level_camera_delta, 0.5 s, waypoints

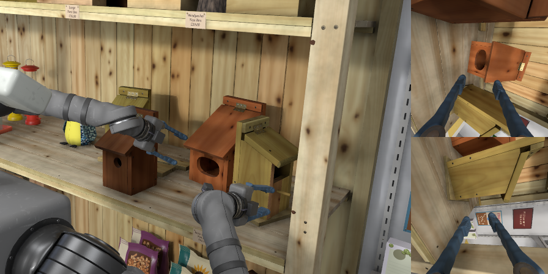R 190 488 1122, 61 22 76, 14 -97 17, 45. L -71 425 1353, 57 51 65, 34 -86 38, 70. Camera 1599, 1 27 96, 100 -5 0

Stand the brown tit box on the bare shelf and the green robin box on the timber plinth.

done
